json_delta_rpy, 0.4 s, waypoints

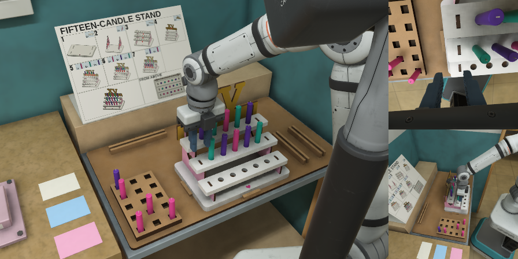R 398 255 994, 1 0 -100, 40 -91 1, 29. Base. Camera -337 339 1609, 79 -7 -61, -8 -100 1

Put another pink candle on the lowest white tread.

{"arm": {"position": {"x": -79.0, "y": 69.9, "z": -54.6}, "rotation": {"roll": 0.2, "pitch": 0.2, "yaw": 0.0}}}
